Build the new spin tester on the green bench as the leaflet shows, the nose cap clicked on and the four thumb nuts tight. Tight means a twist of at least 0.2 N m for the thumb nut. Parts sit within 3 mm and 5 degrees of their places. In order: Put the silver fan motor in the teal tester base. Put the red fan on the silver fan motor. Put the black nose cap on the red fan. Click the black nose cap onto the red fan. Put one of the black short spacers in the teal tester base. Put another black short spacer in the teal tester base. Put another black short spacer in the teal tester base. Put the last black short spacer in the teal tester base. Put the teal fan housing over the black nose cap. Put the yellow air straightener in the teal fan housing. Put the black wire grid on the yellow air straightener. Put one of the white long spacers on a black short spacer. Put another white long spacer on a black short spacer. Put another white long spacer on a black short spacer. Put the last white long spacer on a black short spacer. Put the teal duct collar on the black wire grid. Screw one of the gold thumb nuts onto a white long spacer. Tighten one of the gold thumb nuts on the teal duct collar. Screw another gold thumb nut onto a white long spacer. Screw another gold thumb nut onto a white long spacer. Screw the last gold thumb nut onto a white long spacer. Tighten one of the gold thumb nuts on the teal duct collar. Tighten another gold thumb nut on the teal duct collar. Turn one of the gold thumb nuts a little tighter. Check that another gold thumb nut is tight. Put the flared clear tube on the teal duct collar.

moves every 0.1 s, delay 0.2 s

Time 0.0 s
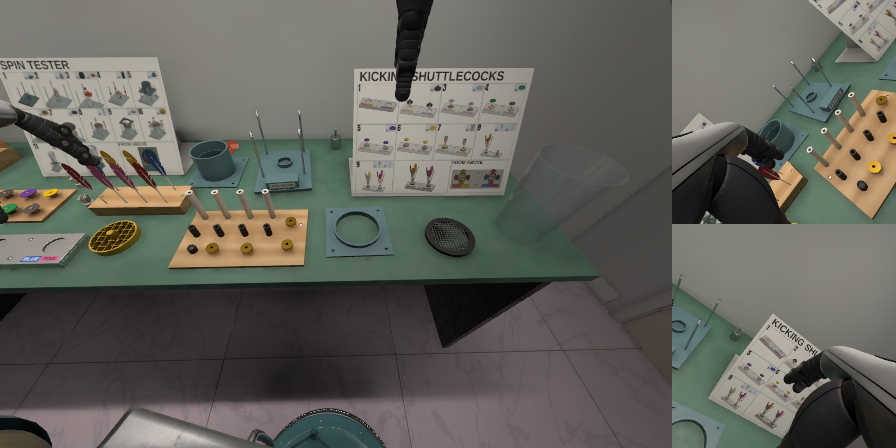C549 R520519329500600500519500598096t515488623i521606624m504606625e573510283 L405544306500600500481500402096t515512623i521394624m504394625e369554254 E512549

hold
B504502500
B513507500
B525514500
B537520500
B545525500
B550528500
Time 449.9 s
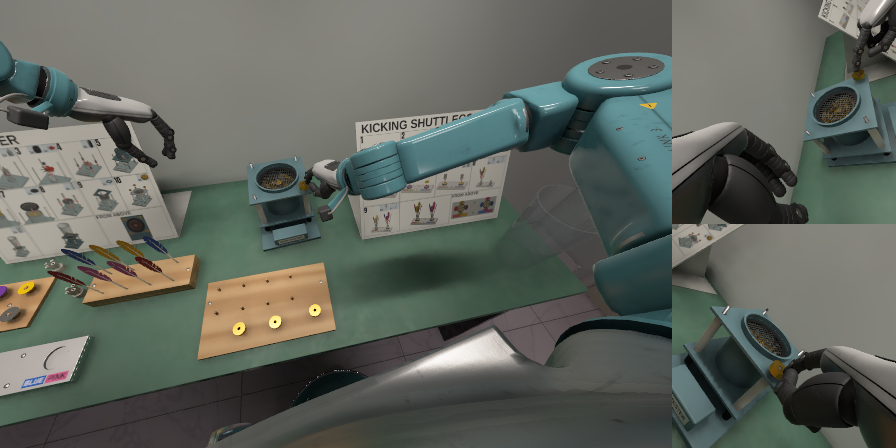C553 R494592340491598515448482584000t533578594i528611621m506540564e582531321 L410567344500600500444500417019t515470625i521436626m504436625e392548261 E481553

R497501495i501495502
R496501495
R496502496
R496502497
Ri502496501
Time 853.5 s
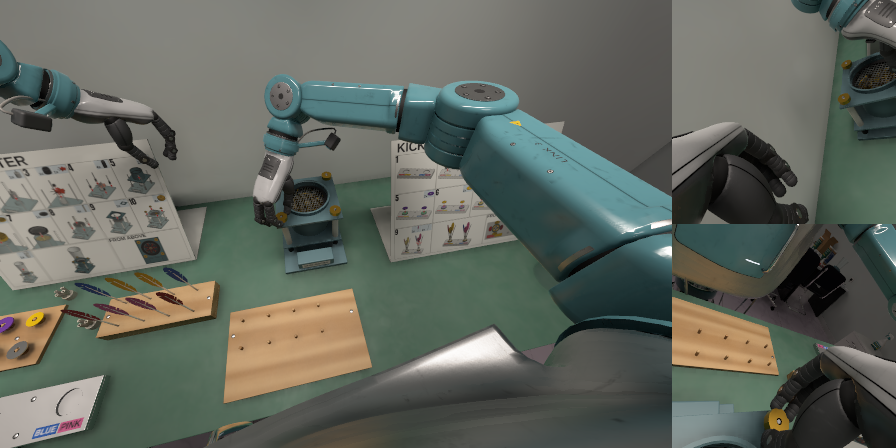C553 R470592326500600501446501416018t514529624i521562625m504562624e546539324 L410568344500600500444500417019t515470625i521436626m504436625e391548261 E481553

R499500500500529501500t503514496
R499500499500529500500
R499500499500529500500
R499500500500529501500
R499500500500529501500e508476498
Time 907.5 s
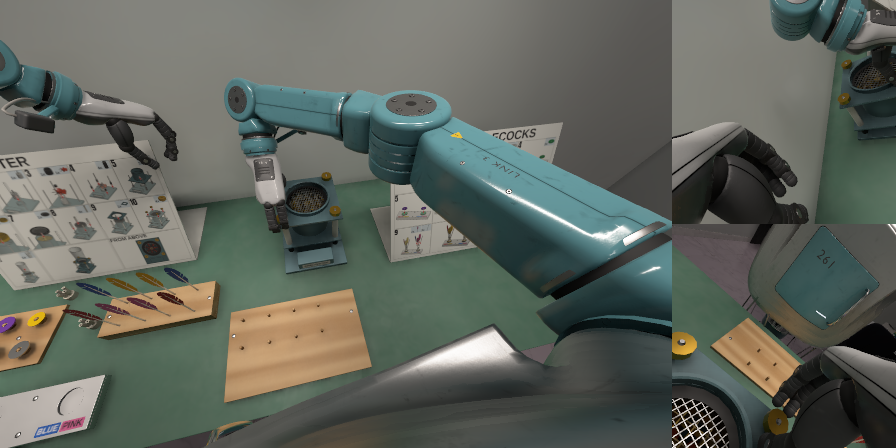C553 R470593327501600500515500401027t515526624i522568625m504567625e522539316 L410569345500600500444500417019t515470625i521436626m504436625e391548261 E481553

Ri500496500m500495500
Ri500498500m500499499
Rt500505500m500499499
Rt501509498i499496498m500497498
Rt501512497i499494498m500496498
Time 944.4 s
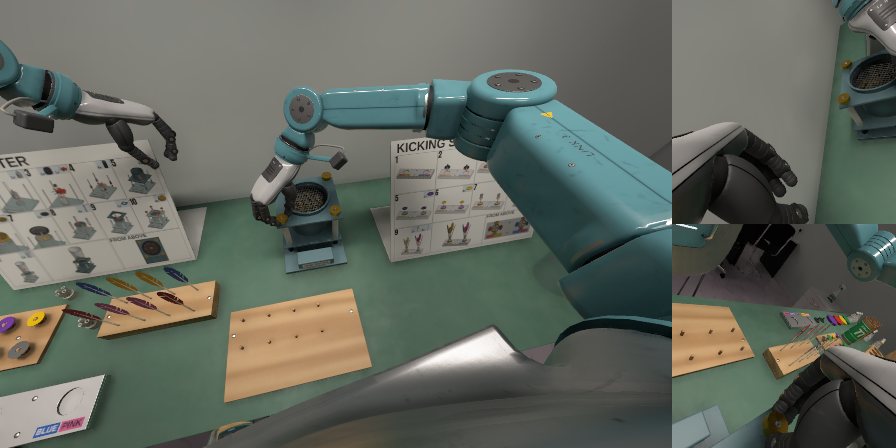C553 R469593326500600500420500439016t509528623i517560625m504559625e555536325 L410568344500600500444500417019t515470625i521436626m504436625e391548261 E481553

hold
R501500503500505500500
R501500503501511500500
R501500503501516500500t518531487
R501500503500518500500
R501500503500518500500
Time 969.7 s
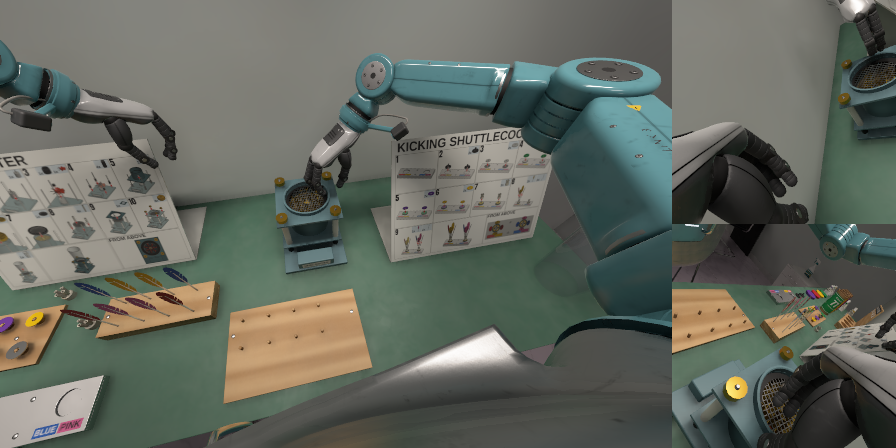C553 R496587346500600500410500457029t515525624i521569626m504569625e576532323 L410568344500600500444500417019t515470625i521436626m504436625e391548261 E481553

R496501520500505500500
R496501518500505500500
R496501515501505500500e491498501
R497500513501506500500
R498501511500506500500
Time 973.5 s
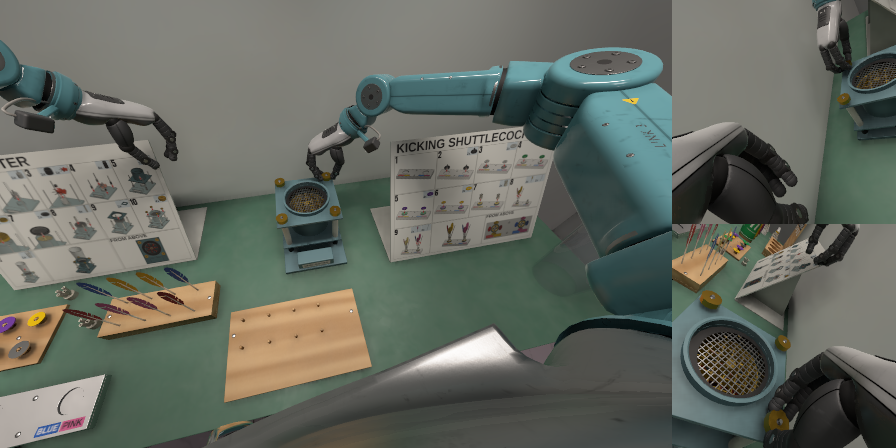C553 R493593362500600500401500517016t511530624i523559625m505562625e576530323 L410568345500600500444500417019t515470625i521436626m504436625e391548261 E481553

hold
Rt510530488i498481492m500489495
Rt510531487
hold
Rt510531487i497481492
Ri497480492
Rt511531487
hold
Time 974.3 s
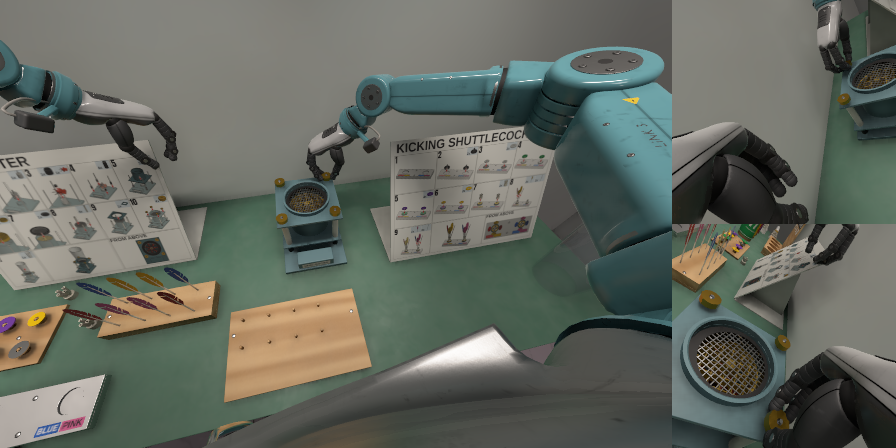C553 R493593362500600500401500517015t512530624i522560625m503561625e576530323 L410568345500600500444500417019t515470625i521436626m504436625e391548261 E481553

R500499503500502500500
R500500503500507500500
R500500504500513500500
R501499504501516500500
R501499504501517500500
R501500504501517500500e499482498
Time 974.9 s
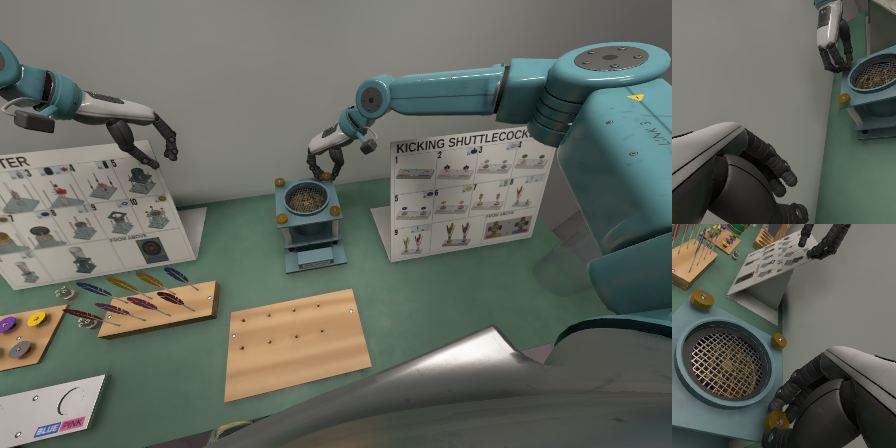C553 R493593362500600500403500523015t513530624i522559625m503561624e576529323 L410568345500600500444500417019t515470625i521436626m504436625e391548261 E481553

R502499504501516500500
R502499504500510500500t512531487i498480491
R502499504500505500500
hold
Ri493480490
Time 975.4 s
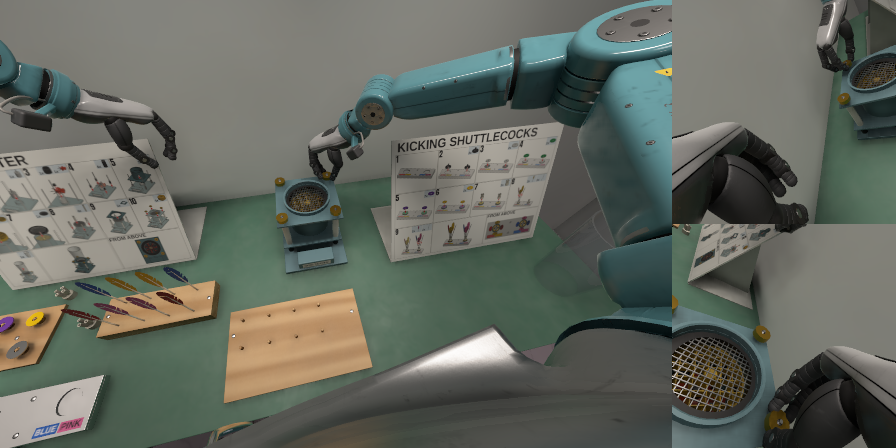C553 R493592361500600500412500548015t513530624i524558625m503561625e577521322 L410568344500600500444500417019t515470625i521436626m504436625e392548261 E481553

hold
R500499502500504499500i492479489
R500499501500510499500
R500499502501515500500t511531486
R502500504501517500500i498479491m502490496
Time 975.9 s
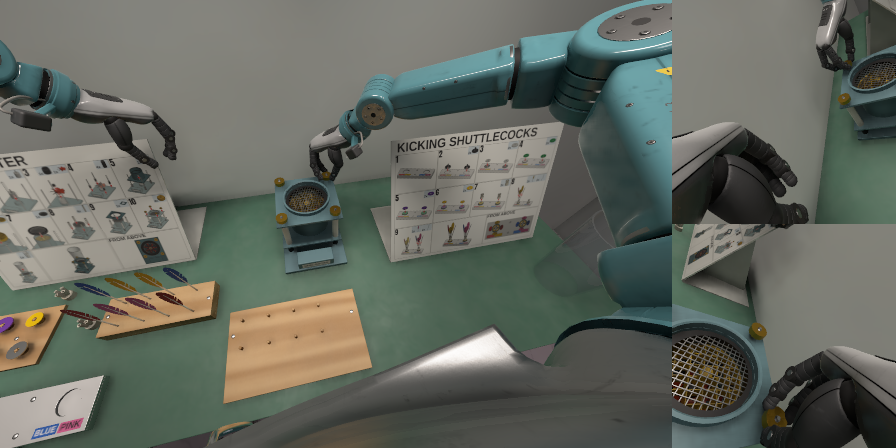C553 R493592362500600500414500551013t515531624i527557625m503560624e576521322 L410568344500600500444500417019t515470625i521436626m504436625e391548261 E481553

R505500505501517499500t503525489i500484493m502487495
R506500502500517499500t493513495i500485494m501491497e496493499
R506500501500514499500i499484493
Rt493514494i499483492m501490496
Rt493515493i495481492m501489496
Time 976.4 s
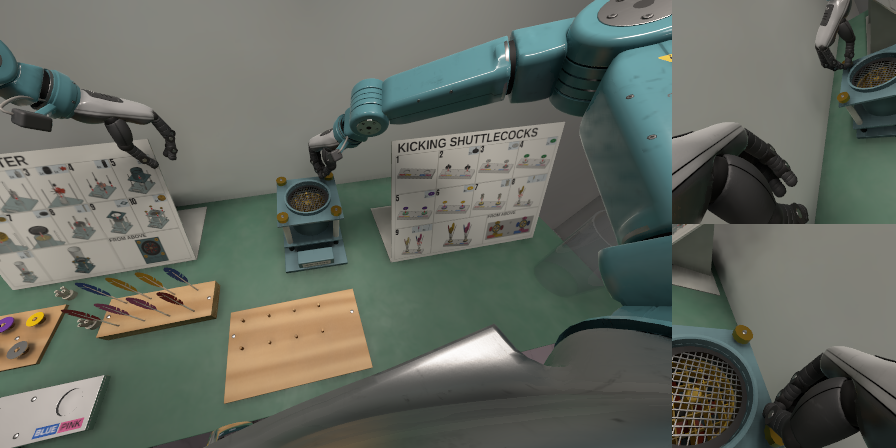C553 R492593362500600500431499572000t526548618i521554624m504558624e573517322 L410568344500600500444500417019t515470625i521436626m504436625e392548261 E481553

R505503500
R505503500500501499500t493516493i495480491m500488495
Rt493517492m500487494
Ri496479490
Rt497516492i497479490
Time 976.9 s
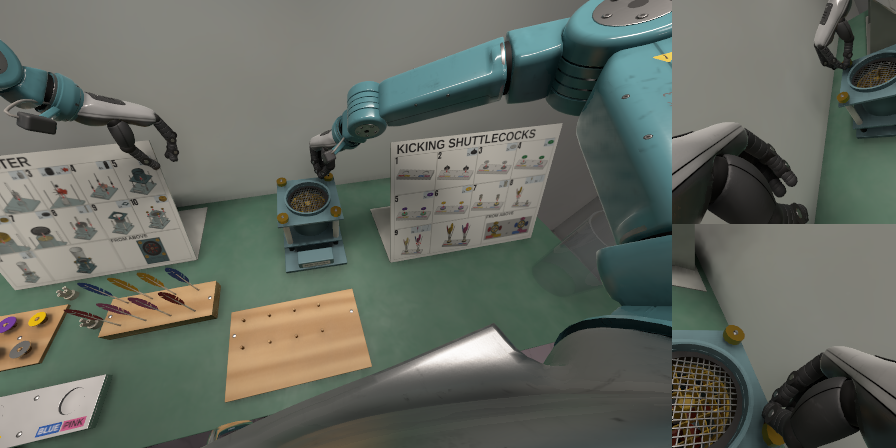C553 R492593362499600501435499576000t526547619i524554625m504558625e573517322 L410569345500600500444500417019t515470625i521436626m504436625e392549261 E481553

Rt495507497i499487494m501493497
Rt492490502i501503498m501504499
Rt490477505i500515501m500510500
Rt489475505i500513500m500512500
Rt487471506
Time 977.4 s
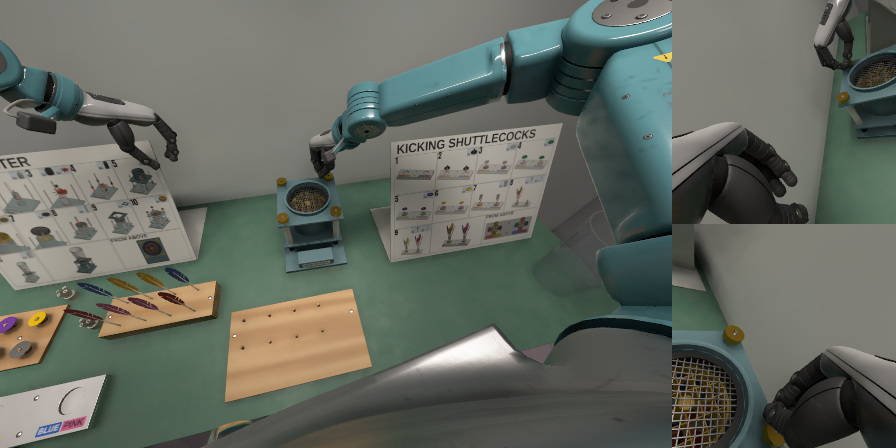C553 R492593362499600501435499576000t525548619i521557625m504560625e573517322 L410569345500600500444500417019t515470625i521436626m504436625e392549261 E481553

Rt486470505m500504500
Rt486476502
R501502501t496495500
Rt503507500
Rt505510500
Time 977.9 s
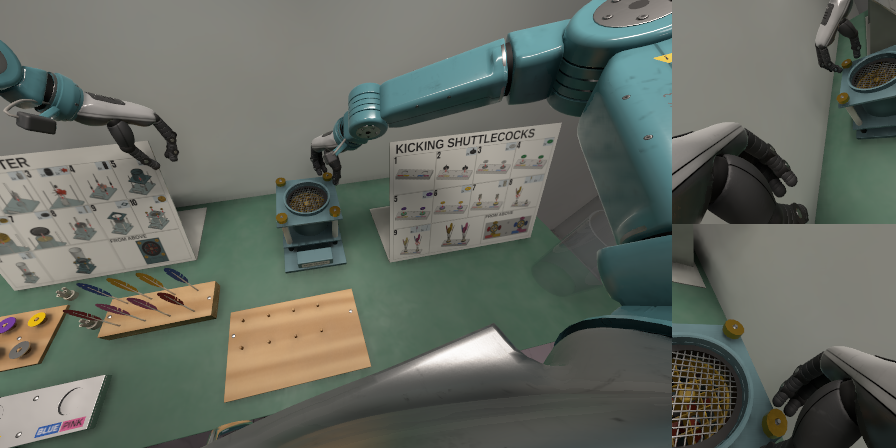C553 R493593362500600501436500577040t510514625i521569625m504570625e573518322 L410569345500600500444500417019t515470625i521436626m504436625e391549261 E481553

hold
hold
hold
R500493500500499500500t500498500i500503500m500503500 Le499504502
R500486500500497500500
R500483500501496501500
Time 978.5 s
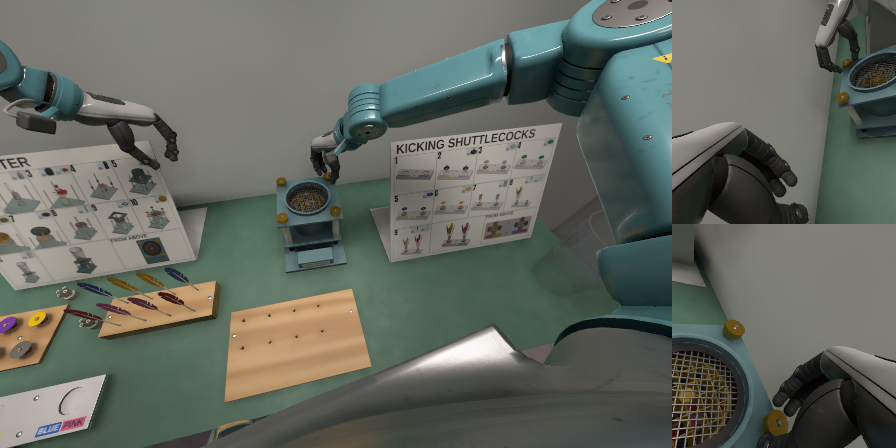C553 R493594362500600501436500577031t515524625i521569625m504570625e573518322 L410569345500600500444500417019t515470625i521436626m504436625e391549261 E481553

R499482500501495502500
R500483500501494501500i500501500
R501485500501494501500
R501490497501494501500
R500494492501494501500
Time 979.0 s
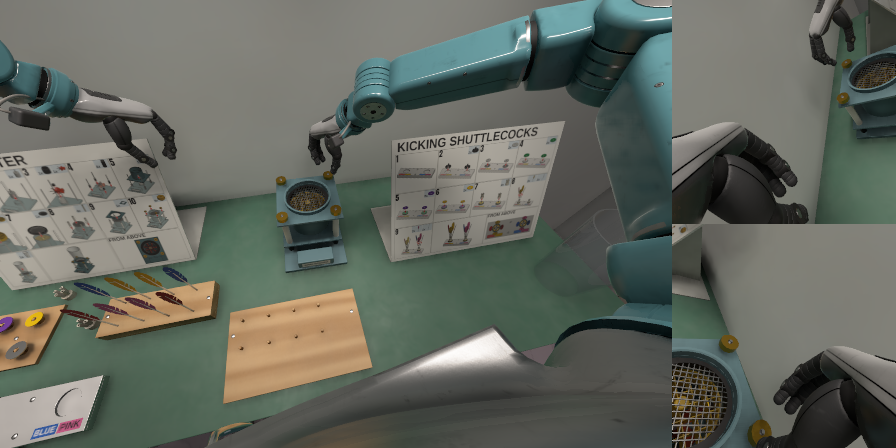C553 R493584362499600502430498572036t514522625i521572625m504573625e576514320 L410567344500600500444500417019t515470625i521436626m504436625e391548261 E481553

R501496489500494501500
R501496486500494502500
R501496484501494502500
R501495482501494501500
R500494481501494501500e508494495
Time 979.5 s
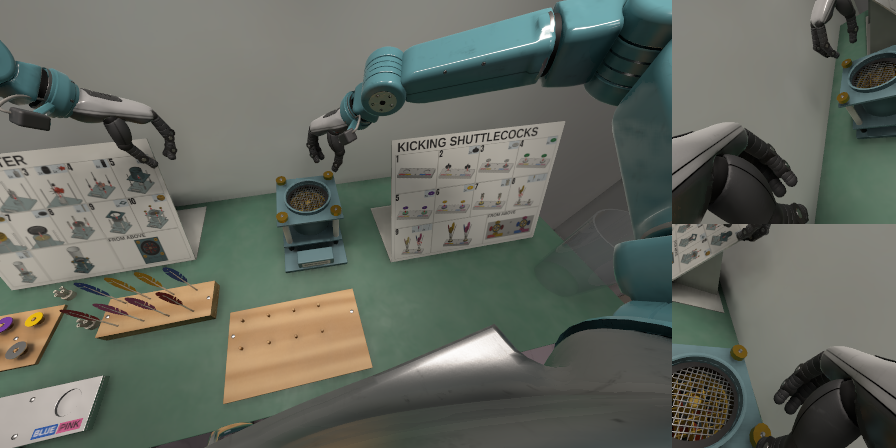C553 R494580359497600503423496564036t514522625i521572625m504573625e581513318 L410567344500600500444500417019t515470625i521436626m504436625e391548261 E481553

R500493480501494501500
R501493478500494501500
R501493478500494501500
R501494478500494501500
R501493478501494502500
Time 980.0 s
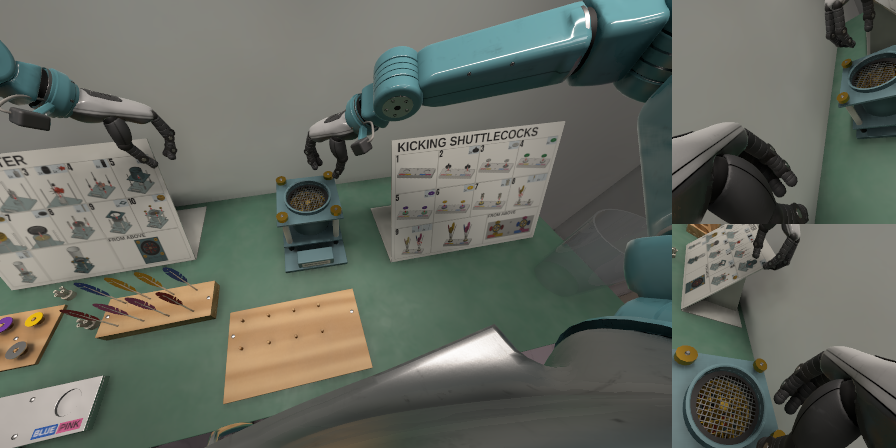C553 R494577348493600504416492554036t515522625i521572625m504573625e586512316 L410567344500600500444500417019t515470625i521436626m504436625e391548261 E481553

R501493479501494502500
R501493479501494501500
R500494480500494501500e506495495
R500494482500494501500
R501494484501494501500
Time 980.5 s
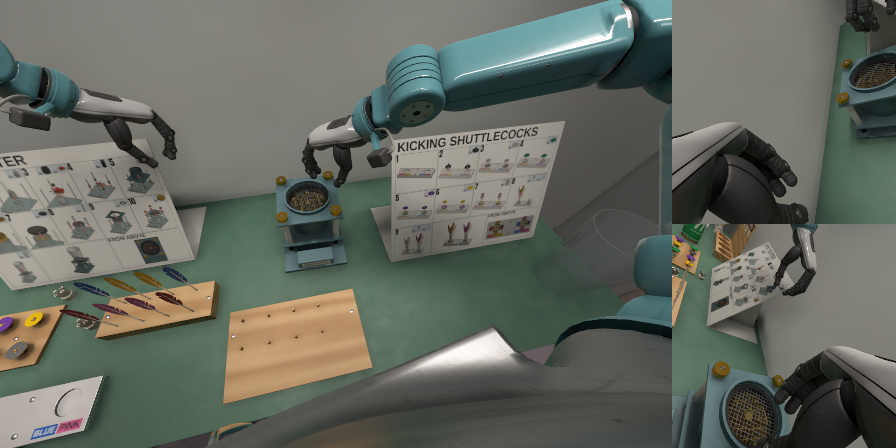C553 R495573336490599505411489545036t515522625i521572625m504573625e591511313 L410567344500600500444500417019t515470625i521436626m504436625e391548261 E481553

R501495486501494501500
R500496488500495501500
R500497490500497501500
hold
hold
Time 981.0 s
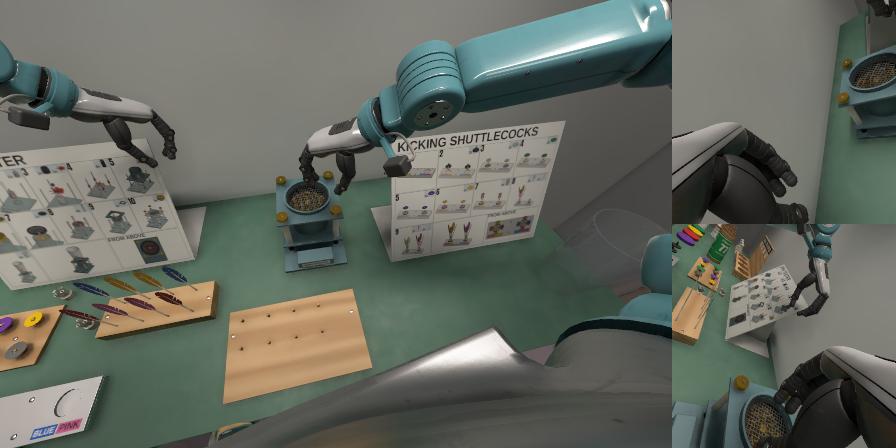C553 R495570328488599505407486535036t515522625i521572625m504573625e594510311 L410567344500600500444500417019t515470625i521436626m504436625e391548261 E481553

hold
hold
L499500499 B499500499
L497500498 B499499498
R500500499 L495500497500499500500 B500499496
L493500497500498500500 B500499494
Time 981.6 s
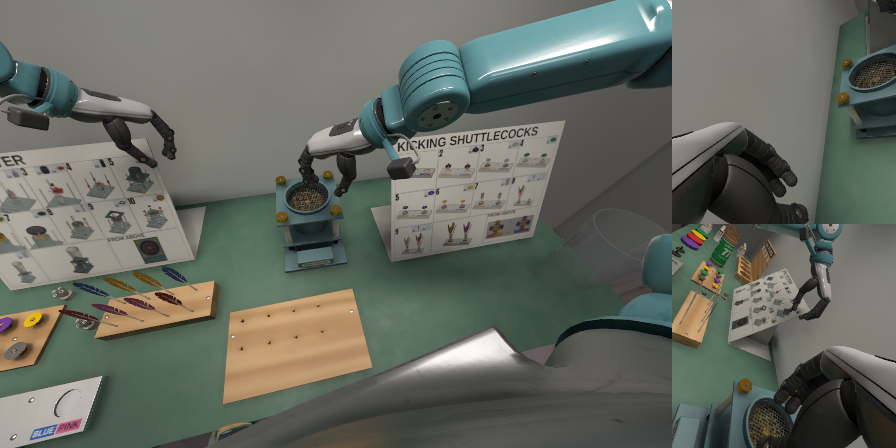C553 R495570327487599505407486534036t515522625i521572625m504573625e595510311 L410567344500600500444500417019t515470625i521436626m504436625e391548261 E481553

L491501496500498500500 B499499492
L489500493500498500500 B498499490
L488499492500498500500 B498499489
L486500492500497500500 B499499488
L485501491500497500500 B499499486
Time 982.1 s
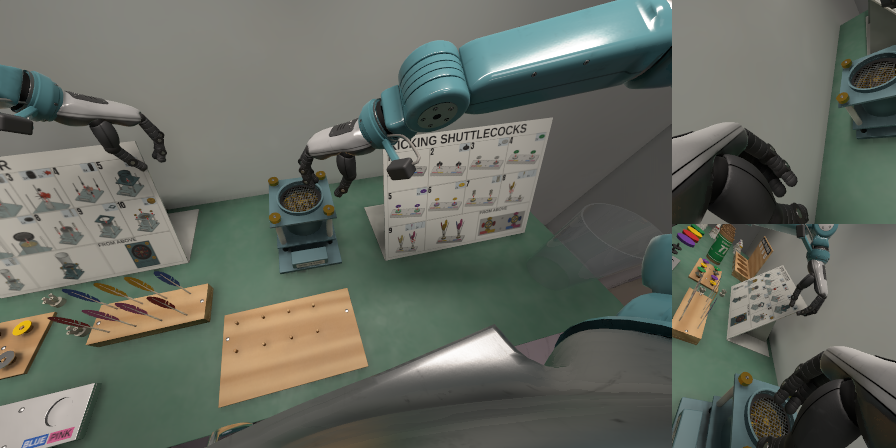C553 R495570326487599505407486534036t515522625i521572625m504573625e594510311 L405567341500600500447500415019t515470625i521436626m504436625e389549258 E481553

L483500489500497500500 B498498484
L482499488500497500500 B498498483
L481500487500496500500 B498498482
L479501486500496500500 B498498481
L478500485500496500500 B497497480
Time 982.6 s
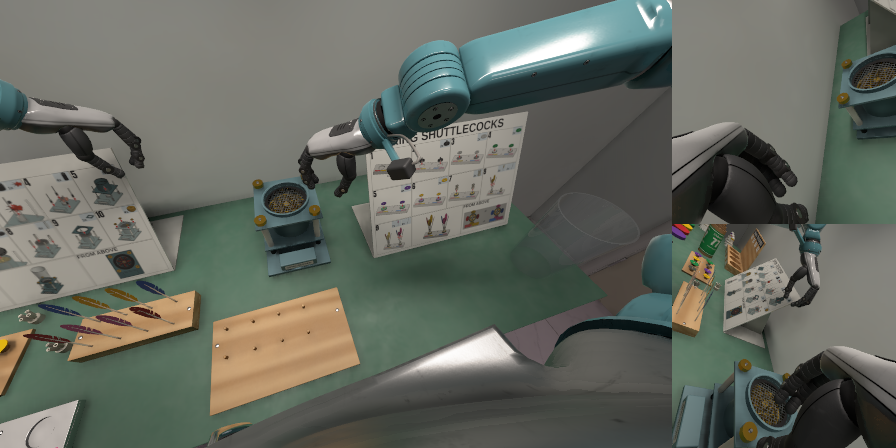C553 R495570326487599505407486534036t515522625i521572625m504573625e594510312 L396567336500600501452500412019t515470625i521436626m504436625e384550252 E481553

L478499484499496500500 B497497479
L478500483499495500500 B497497479
L477500482500495500500 B497498478
L476501481500495500500 B497498477
L477500480500495500500 B497497477
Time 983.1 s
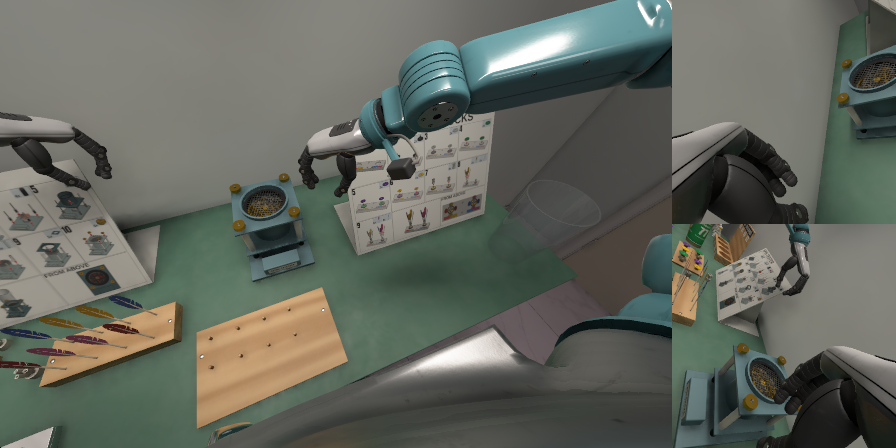C553 R495570326487599505407486534036t515522625i521572625m504573625e593510312 L385567327500600500459500409019t515470625i521436626m504436625e379550243 E481553

L477500480500495500500 B497497477
L477500480500495500500 B497497476
L477500479500495500500e491495477 B497497476
L478500478500495500500 B497497476
L479500478500495500500 B498498477
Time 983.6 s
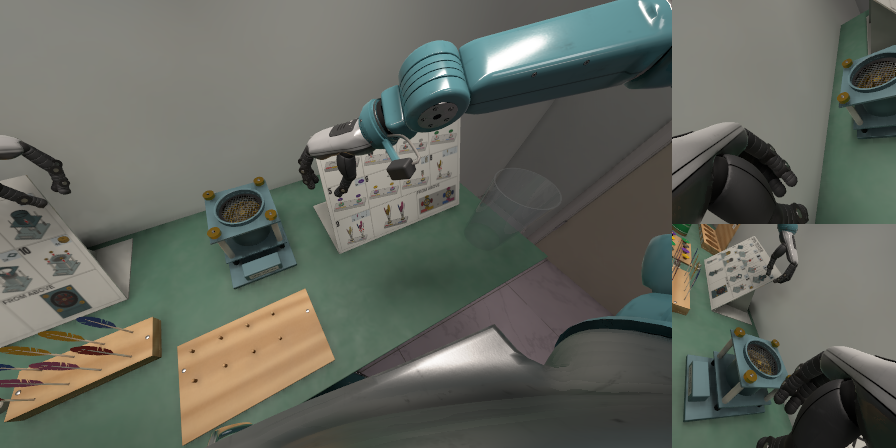C553 R495570326487599505407486534036t515522625i521572625m504573625e593510312 L373567316500600500468500405019t515470625i521436626m504436625e374551232 E481553

L480500478499496500500 B498498477
L479500479499496500500 B497497477
L481500479500495500500 B497497478
L483500479500495500500 B497498479
L483500480500496500500 B497498480
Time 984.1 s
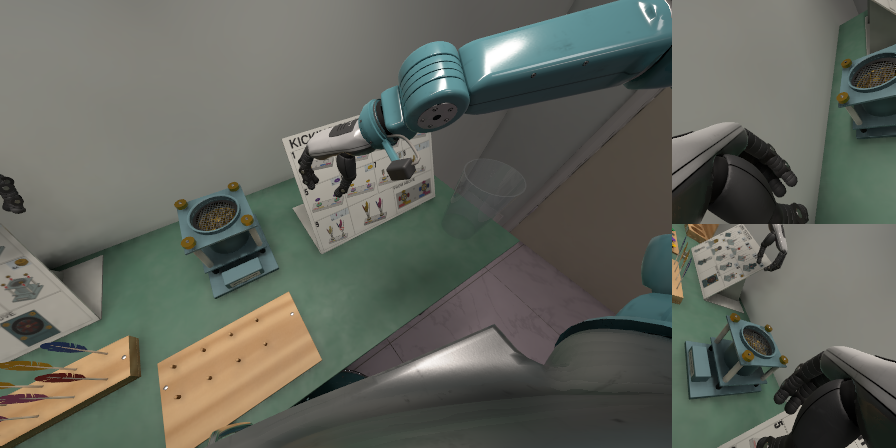C553 R495570326487599505407486534036t515522625i521572625m504573625e594510312 L362567305500600500476500403019t515470625i521436626m504436625e371549220 E481553

L484501480500496500500 B498498481
L486500481500496500500 B498498482
L487500483500497500500 B498498483
L487500484500497500500 B498498484
L489500485500497500500 B498498486
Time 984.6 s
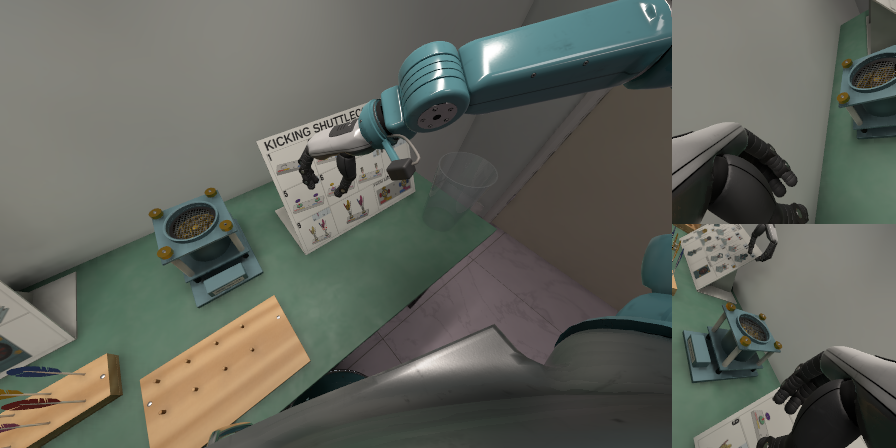C553 R495570326487599505407486534036t515522625i521572625m504573625e594510312 L354568294500600500484500401019t515470625i521436626m504436625e369546209 E481553

L490500487500497500500 B498498487
L492500488500498500500 B499498488
L493500489500498500500 B499499490
L494500491500498500500 B499499492
L495500493 B499499494
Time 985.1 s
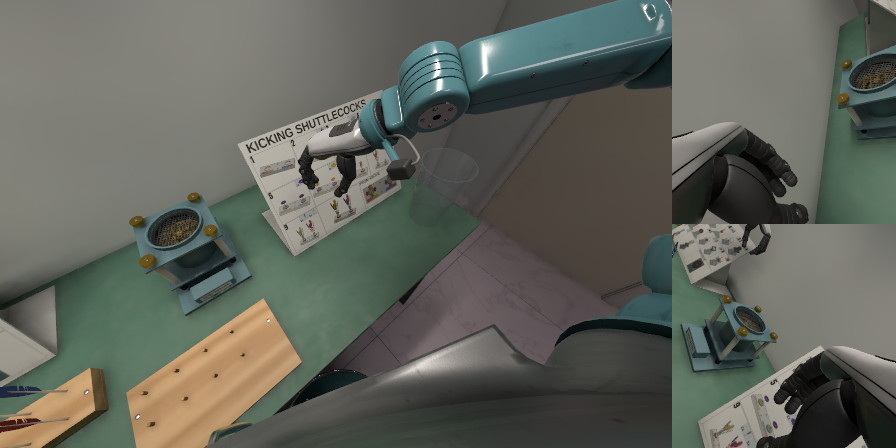C553 R495570327487599505407486534036t515522625i521572625m504573625e594510311 L348567287500600500488500401019t515470625i521436626m504436625e369543202 E481553

L497500495500499500500 B500500495
L498500497
hold
hold
hold
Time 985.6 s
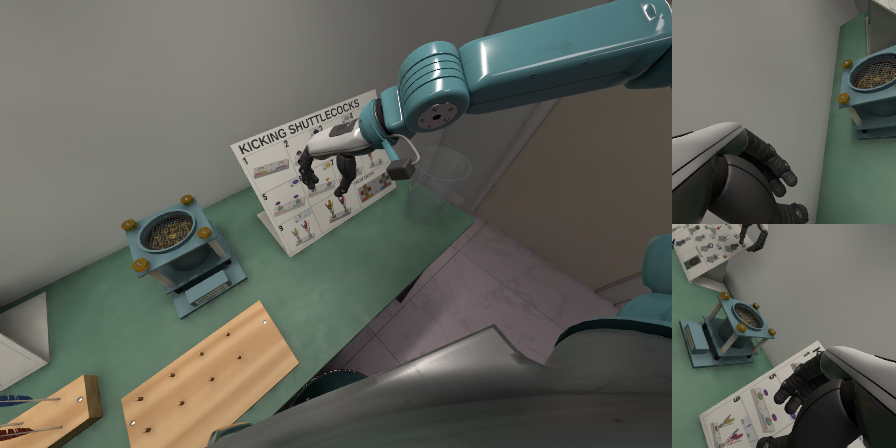C553 R495570326487599505407486534036t515522625i521572625m504573625e595510311 L347567284500600500490500400019t515470625i521436626m504436625e370541199 E481553

hold
hold
R508500502
R517501505
R527501509
R533500511
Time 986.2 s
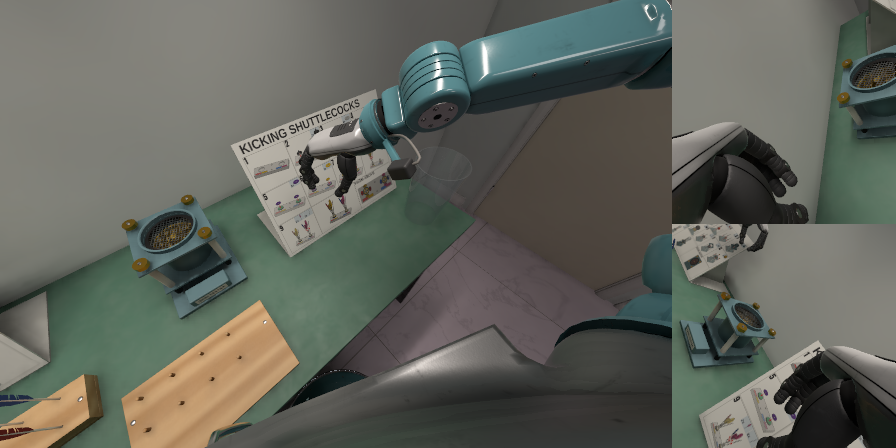C553 R496570327487599506407486534036t515522625i521572625m504573625e596510310 L347568284500600500490500400019t515470625i521436626m504436625e370541199 E481553

R539500513
R542501513
R544502514
R543501514
R543501514
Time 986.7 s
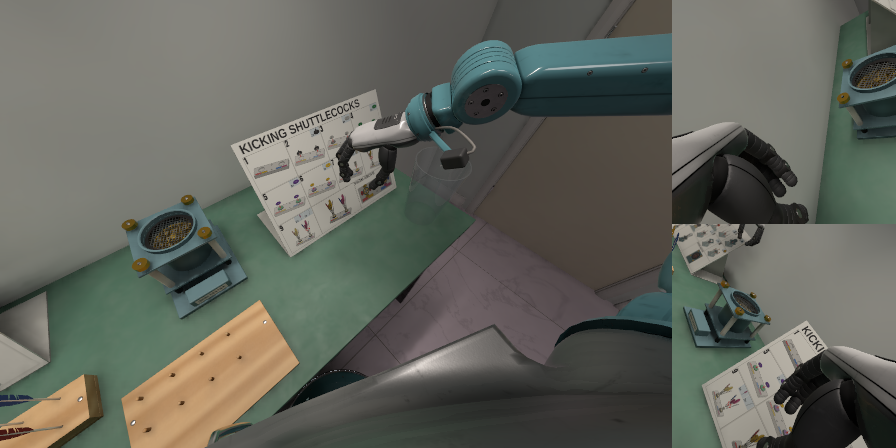C553 R514570333487599506407486534036t515522625i521573625m504573625e611519301 L346567284500600500490500400019t515470625i521436626m504436625e370541199 E481553

R543501513
R544501514
R544501514
R543501514
R543501514
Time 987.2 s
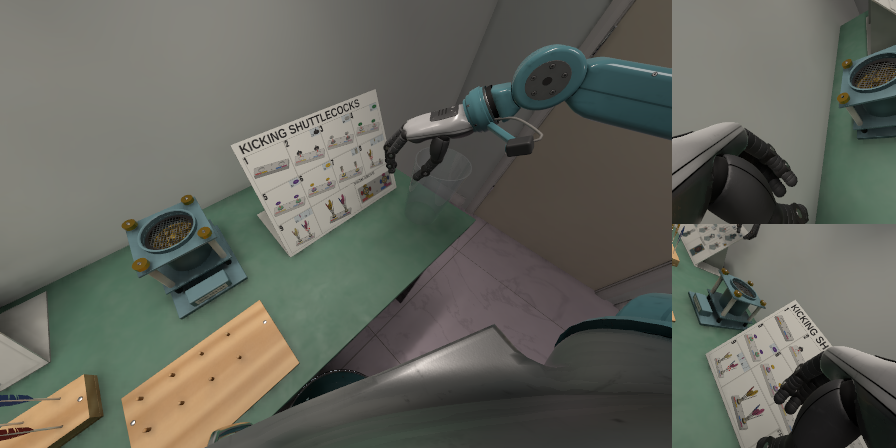C553 R537571340486599505407485534036t515522625i521573625m504573625e623530288 L346567284500600500490500400019t515470625i521436626m504436625e370541199 E481553

R544501514
R544501514
R544501515
R543501515
R538501513
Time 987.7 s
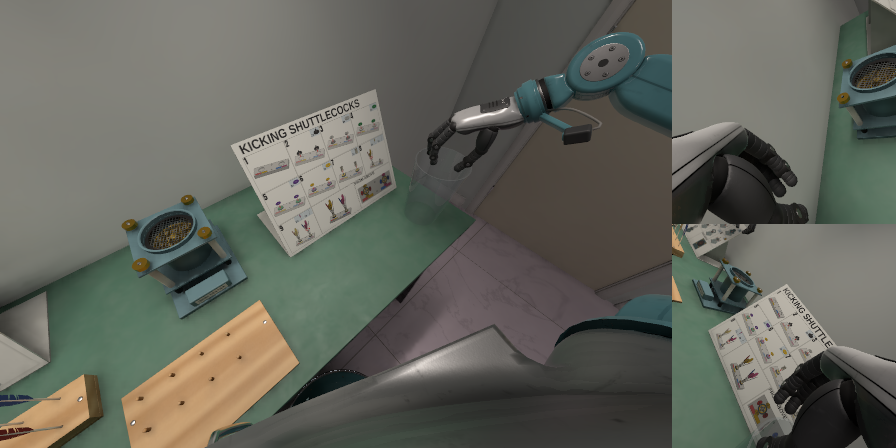C553 R560571348486599505407485534036t515522625i521573625m504573625e627535280 L346567284500600500490500400019t515470625i521436626m504436625e370541199 E481553

R532502511
R522504508
R513507504
R506510502
R501511501
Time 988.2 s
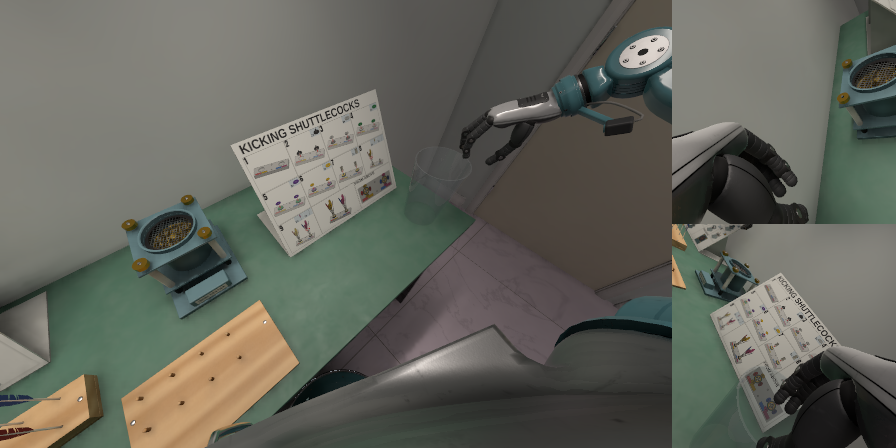C553 R578572354486599505407485534036t515522625i521573625m504573625e628535279 L346567284500600500490500400019t515470625i521436626m504436625e370541199 E481553

R499508500
R499503500500499500500
hold
R500500500
hold
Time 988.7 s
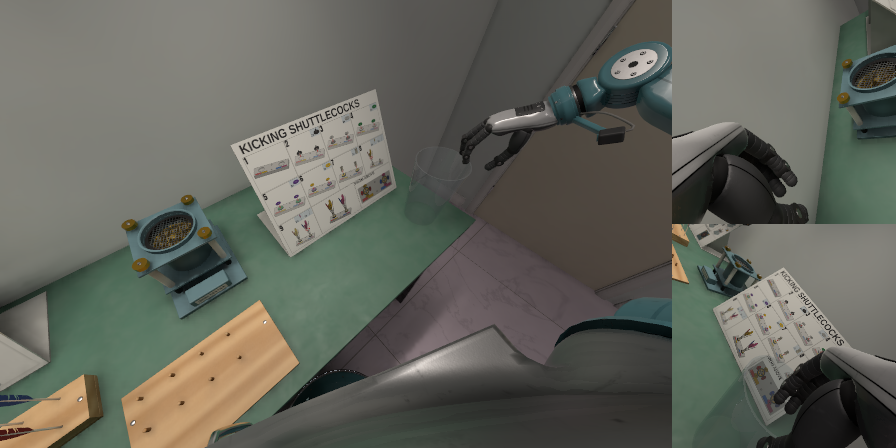C553 R580576355487599505407486534036t515522625i521573625m504573625e628536279 L346567284500600500490500400019t515470625i521436626m504436625e370541199 E481553

R500503500
R499510502
R498516503
R498519503
R498520502
R498520502
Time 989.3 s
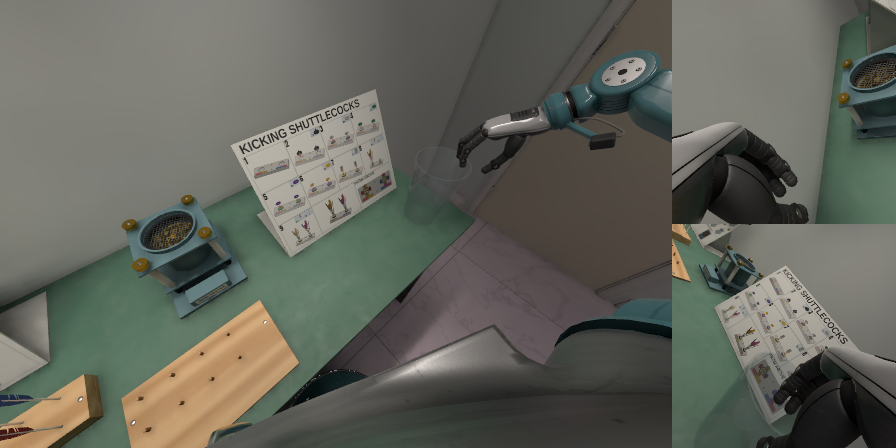C553 R579580355487599505407486533036t515522625i521573625m504573625e627536280 L346567284500600500490500400019t515470625i521436626m504436625e370541199 E481553

R498520501
R499520501
R499519500
R498519500
R498518501
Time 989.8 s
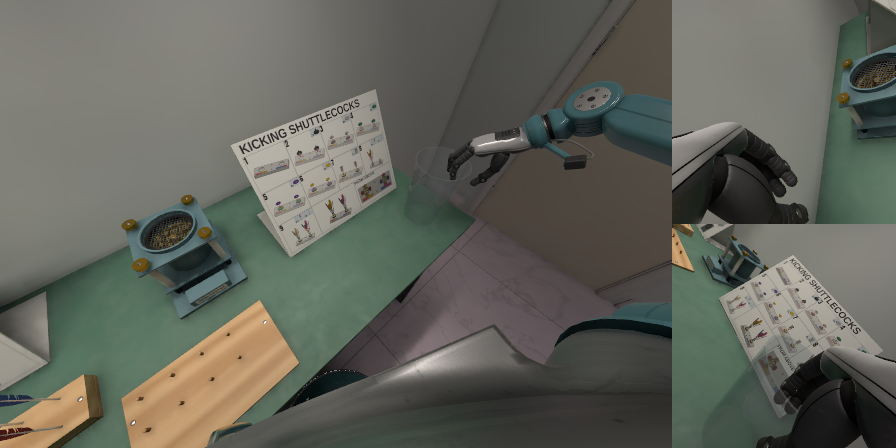C553 R578591356487599505407486533036t515522625i521573625m504573625e627536281 L346567284500600500490500400019t515470625i521436626m504436625e370541199 E481553

R499514501
R500509500
R500505500
hold
hold
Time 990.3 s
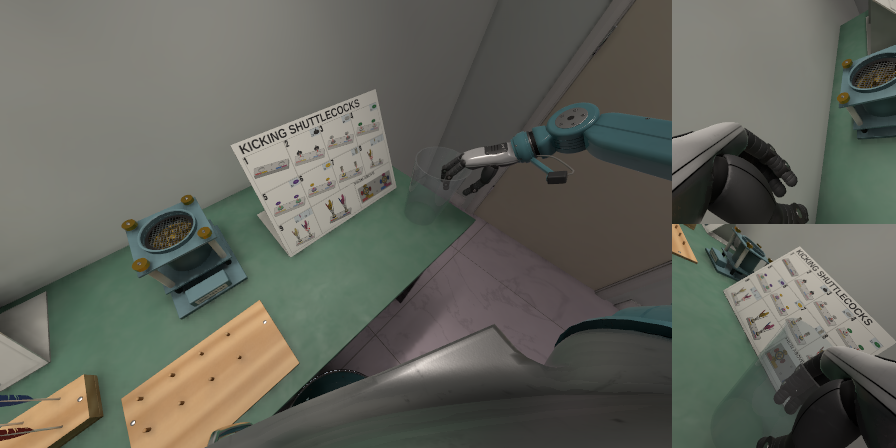C553 R578599356487599505407486533036t515522625i521573625m504573625e626536283 L346567284500600500490500400019t515470625i521436626m504436625e370541199 E481553

hold
hold
hold
R499499500
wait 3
R500502500t501506500i500495500m500495500
R500504501i500491500
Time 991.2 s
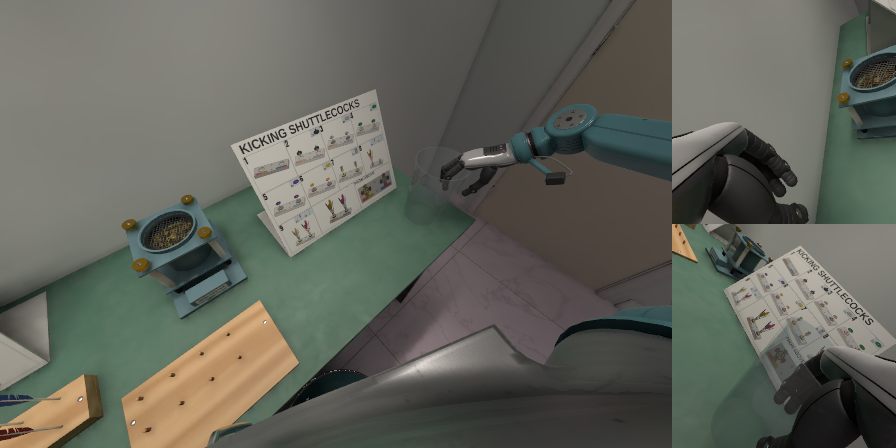C553 R577599357487599505407486533036t515522625i521573625m504573625e626536283 L346567284500600500490500400019t515470625i521436626m504436625e370541199 E481553

R500505501t500505500i500496500m500495500
R500504500t500505500i500496500m500495500
R500503500t500501500i500499500m500498500
Rt500504499i500497500
Rt500501500m500498500
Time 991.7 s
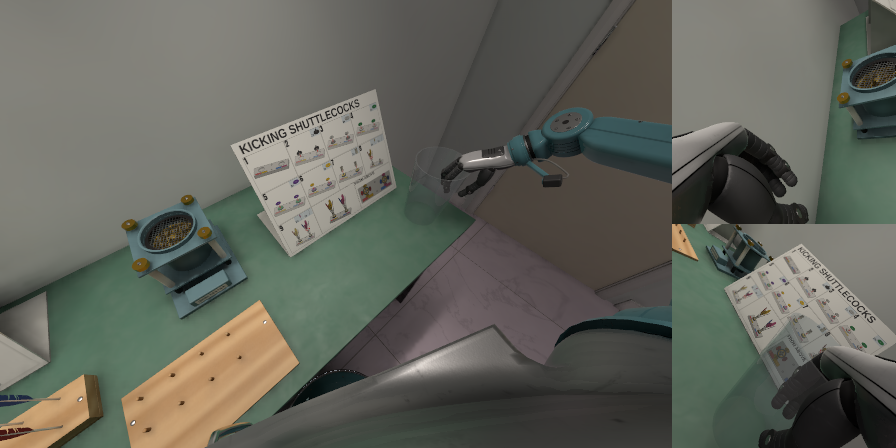C553 R577601357487599505407486533022t515529625i521565625m504566625e625536284 L346567284500600500490500400019t515470625i521436626m504436625e370541199 E481553

Rt500504499i500498500m500498500
Rt501510497i499494498m500496499
Rt500499500i499500500m500499500
Ri500502500
Rt499499502i501499501m500496501
hold
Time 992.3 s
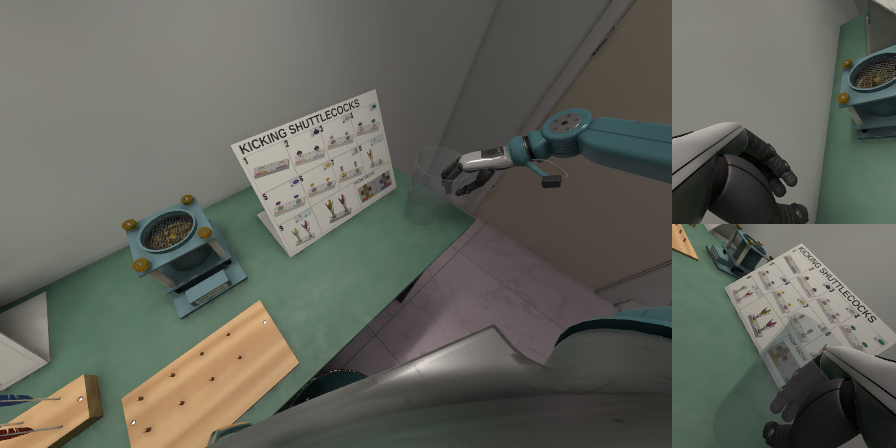C553 R577601357487599505407486533011t516536623i521560624m504562625e625536284 L346567284500600500490500400019t515470625i521436626m504436625e370541199 E481553

Rt500504500i500496500m500495500
Rt500506500i500495500m500494500
Rm500494500
Rt500505500i500495500m500494500
Ri500495500m500498500
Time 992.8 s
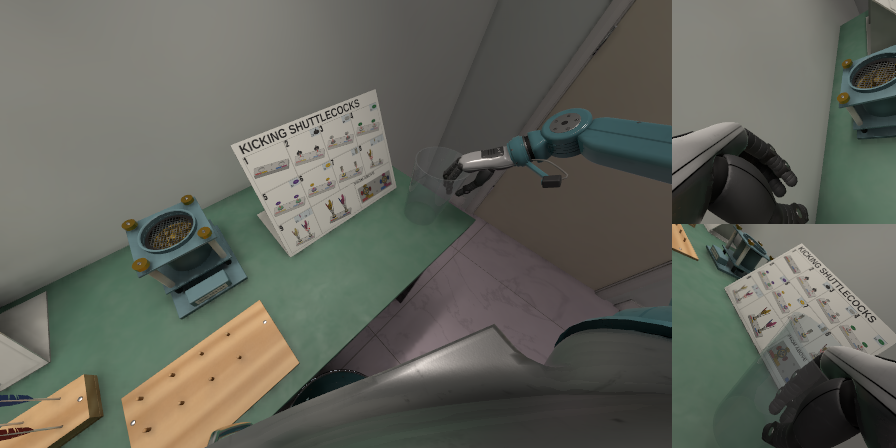C553 R577601357487599505407486533007t515536624i521558625m504557626e625536284 L346567284500600500490500400019t515470625i521436626m504436625e370541199 E481553

Rt500500499i500495500
Rt501512496i499495497m501495497
Rt502523491i498489494m501491495
Rt503526489i498487493m501490495
R500500500i499487494
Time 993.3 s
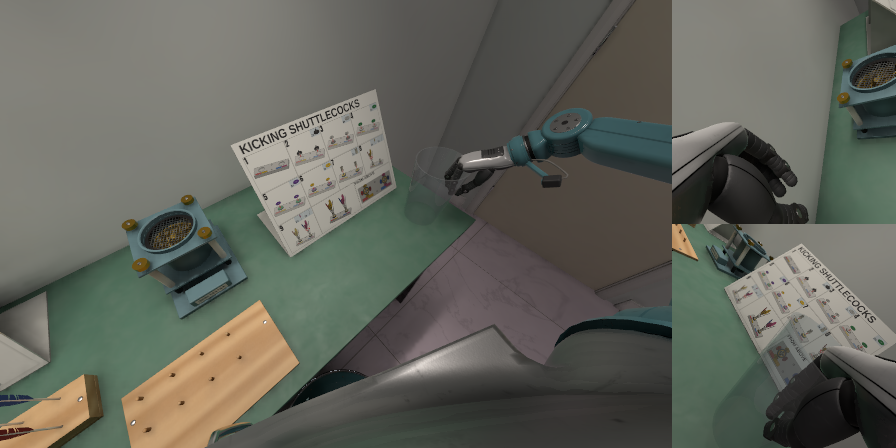C553 R577601357487599505407486533000t515538624i521553626m504553626e625536284 L346567284500600500490500400019t515470625i521436626m504436625e370541199 E481553

hold
Rt504526488i501485493m500489494
R500498500i500485493
R500497500
R500496500t501525489i496487494m501490495
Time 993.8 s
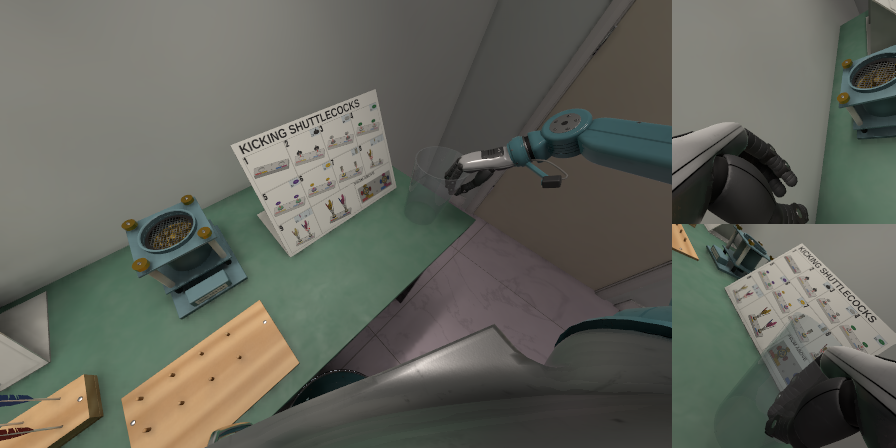C553 R577601357487599505407486533000t516541624i522553625m504553626e625536284 L346567284500600500490500400019t515470625i521436626m504436625e370541199 E481553

R500495500t502523490i499487494m502491496
R500495500
Rt502524489i500485493m501490495
R500497500t502526488
Rt502527487i499484492m500489494
